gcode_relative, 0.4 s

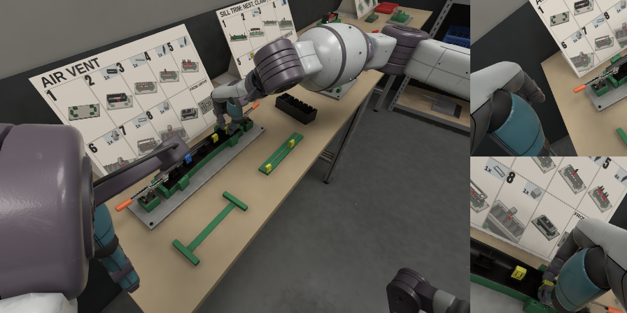R 770 148 67, 8 1 -100, 100 4 8, 0, tips 22 44 153, 24 71 155, 9 56 79. L 580 531 184, 0 0 -100, -99 -17 0, 83, tips 21 14 152, 22 -126 154, 9 -54 93. Camera 353 483 493, 52 -46 -72, -66 -75 0

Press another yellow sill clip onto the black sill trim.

T1 G91 G1 X0.0 Y0.6 Z3.5
T1 M100 (thumb) -1.2 -12.4 3.7
T1 M100 (index) -1.4 11.7 4.2
T2 G91 G1 X0.0 Y0.0 Z0.0 A0.0 B0.0 C0.0 S83.2
